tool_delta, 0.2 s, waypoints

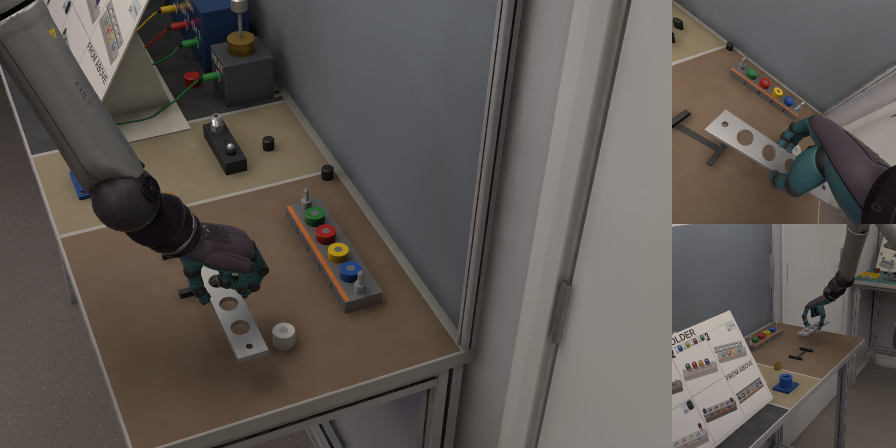R -135 945 1005, -2 100 5, 92 0 40, 35, tips 15 20 124, 24 70 125, 6 70 125, -10 41 57, -22 41 51. Base. Camera 1021, 1 64 77, 100 -1 0

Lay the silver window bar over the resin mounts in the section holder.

R537570462500500500486t502521495i499488497m500491497r501499501l500501499 B500499500
